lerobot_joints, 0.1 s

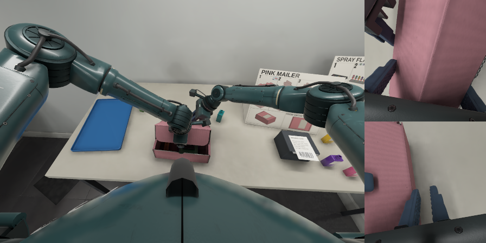R joints 78 22 -108 66 118 -41 -58, 555 -39 76, 8 54 -84, 100 -9 3, 18. L joints 97 6 -127 101 62 -56 13, 450 -2 107, 39 -4 -92, -91 10 -40, 93. Torso joints 495. Base. Head 0 50. Camera 106 0 598, 64 0 -77, 0 -100 0
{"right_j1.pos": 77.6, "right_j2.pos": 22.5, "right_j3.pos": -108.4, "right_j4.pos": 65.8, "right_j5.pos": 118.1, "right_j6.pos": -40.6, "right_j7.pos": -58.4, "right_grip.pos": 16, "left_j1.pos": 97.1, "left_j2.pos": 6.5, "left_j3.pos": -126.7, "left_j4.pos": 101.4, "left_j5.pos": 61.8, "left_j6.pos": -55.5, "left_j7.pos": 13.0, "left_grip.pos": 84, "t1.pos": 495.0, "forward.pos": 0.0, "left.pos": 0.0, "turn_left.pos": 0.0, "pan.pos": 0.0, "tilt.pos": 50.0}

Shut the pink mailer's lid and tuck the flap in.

{"right_j1.pos": 77.5, "right_j2.pos": 22.3, "right_j3.pos": -108.4, "right_j4.pos": 65.7, "right_j5.pos": 118.2, "right_j6.pos": -41.0, "right_j7.pos": -58.6, "right_grip.pos": 17, "left_j1.pos": 96.6, "left_j2.pos": 6.5, "left_j3.pos": -126.4, "left_j4.pos": 99.7, "left_j5.pos": 67.3, "left_j6.pos": -54.6, "left_j7.pos": 8.5, "left_grip.pos": 79, "t1.pos": 494.4, "forward.pos": 0.0, "left.pos": 0.1, "turn_left.pos": 0.0, "pan.pos": 0.1, "tilt.pos": 49.9}
